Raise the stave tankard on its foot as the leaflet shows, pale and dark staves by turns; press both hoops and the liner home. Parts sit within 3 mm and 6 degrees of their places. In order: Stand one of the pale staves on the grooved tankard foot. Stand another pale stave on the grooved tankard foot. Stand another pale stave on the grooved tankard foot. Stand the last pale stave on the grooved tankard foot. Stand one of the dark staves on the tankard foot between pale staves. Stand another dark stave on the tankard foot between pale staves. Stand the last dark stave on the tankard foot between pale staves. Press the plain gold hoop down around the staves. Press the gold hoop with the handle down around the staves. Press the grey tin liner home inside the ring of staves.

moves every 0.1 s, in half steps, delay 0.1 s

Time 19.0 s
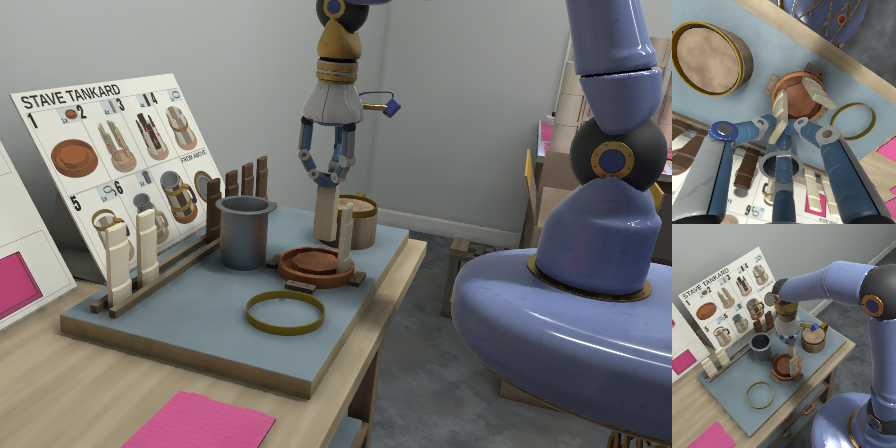C519 R503565481496600502468500405004t500482646i505503644m495503644e564456454

R501512501501498499500
R497510500
R499508499500500500500
R501506499
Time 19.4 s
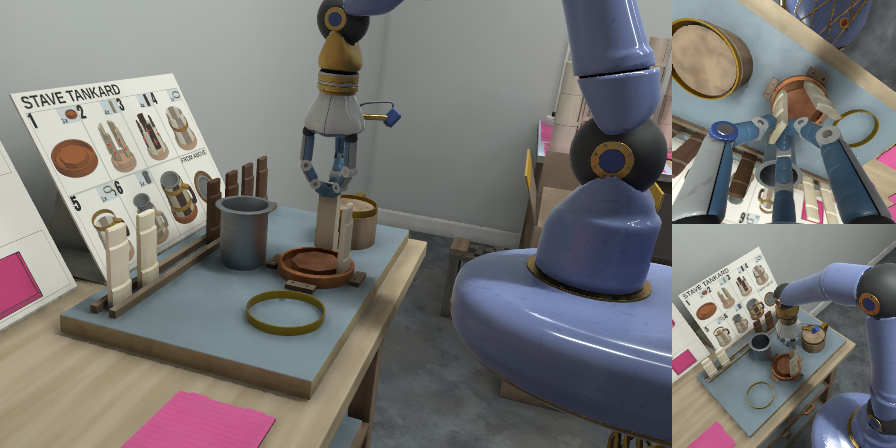C519 R503567481497600502469501405004t500482646i505503644m495503644e563457455

hold
R500500500
hold
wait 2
R500498500501502499500
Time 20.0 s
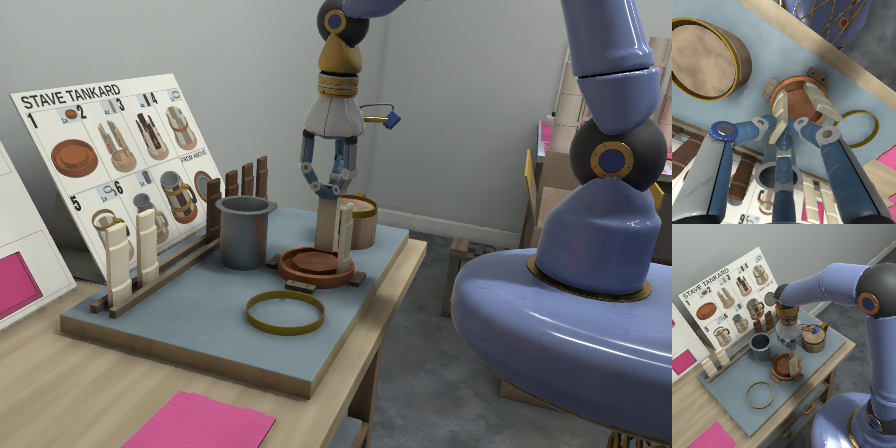C519 R504568481497600501469500405004t500482646i505503644m495503644e563457455

R503500500503502497500
R501504501
R500508500
R500510500
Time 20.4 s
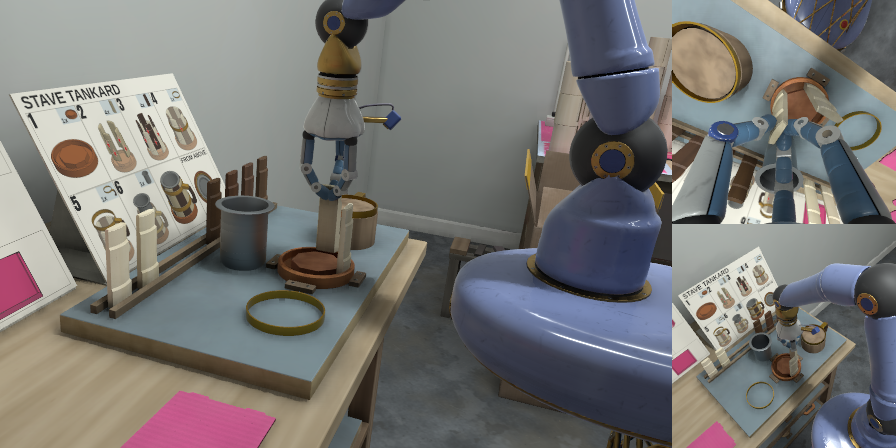C519 R504568481498600503468502405004t500482646i505503644m495503644e562457455

R500510500
R500510500
R500508500
R501506501e494500495
